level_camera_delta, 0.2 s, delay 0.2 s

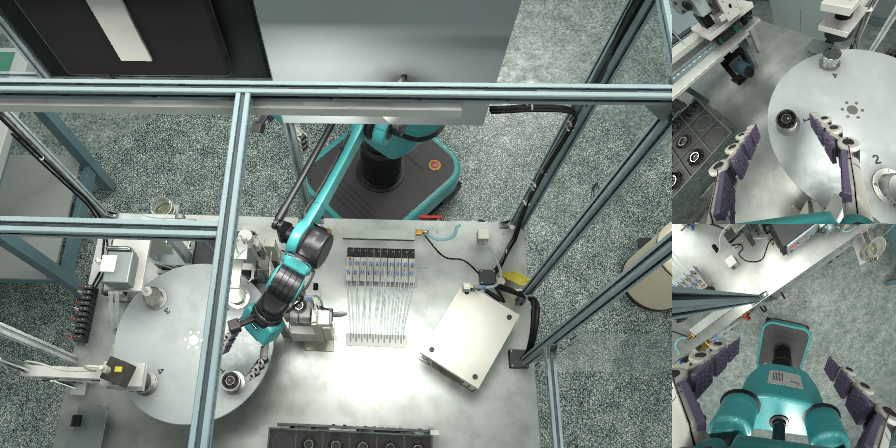R -195 1337 819, 0 100 0, -67 0 74, 116. L -295 1396 260, -50 72 -48, -69 0 72, 75. Camera 1644, -5 92 39, 100 5 0

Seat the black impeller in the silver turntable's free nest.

R500500500500500500500 L520472521500500500500
